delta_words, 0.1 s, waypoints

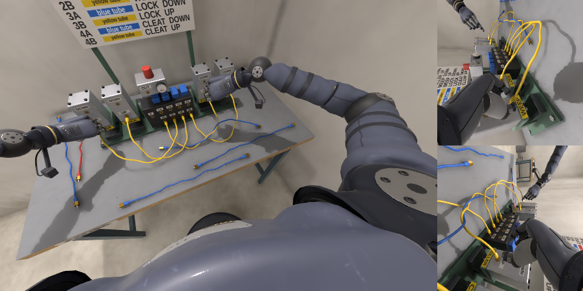R -26 411 493, -36 71 61, -86 1 -52, 13, tips 15 27 124, 15 66 125, 6 44 74, -10 40 66, -21 39 59. L -475 460 351, -27 73 63, -92 0 -40, 2, tips 15 -35 123, 16 -59 124, 6 -45 62, -10 -42 56, -22 -42 51. Base. Camera 599, 0 85 53, 100 0 0

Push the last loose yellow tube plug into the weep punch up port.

R near 1 open 1t500500500i501500500m500500500r500500500l500500500 L left 2 away 2 tipnear 2 tipright 1 close 2t500495498i501505498m500500500r500500500l500500500 B500500500
